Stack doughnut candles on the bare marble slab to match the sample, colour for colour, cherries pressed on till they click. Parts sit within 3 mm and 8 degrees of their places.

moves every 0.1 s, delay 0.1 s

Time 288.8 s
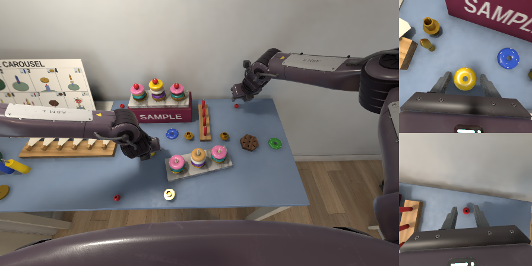C556 R545647397489591541597500525038e584549309 L448658336489591541597500525070e394552293 E498556

L500499499
hold
hold
hold
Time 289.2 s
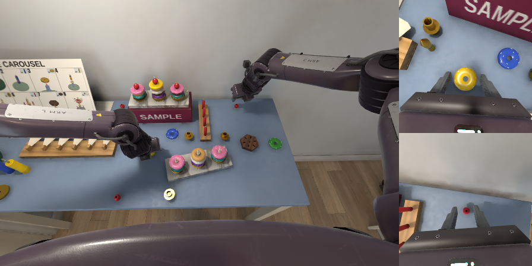C556 R545647397490591541597500525038e584549309 L448658337489591541597500525070e394552293 E498556

hold
hold
L500499500500500500497
hold
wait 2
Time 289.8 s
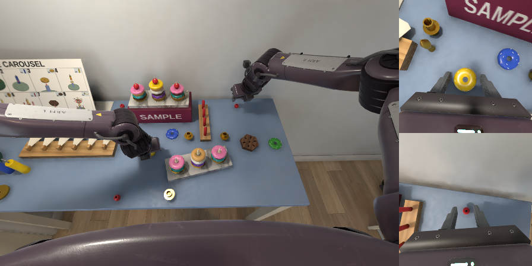C556 R545647397489591541597500525038e584549309 L448658337489591541597500525070e394552293 E498556

L500500499500500500497
hold
L500499498500500500497
hold
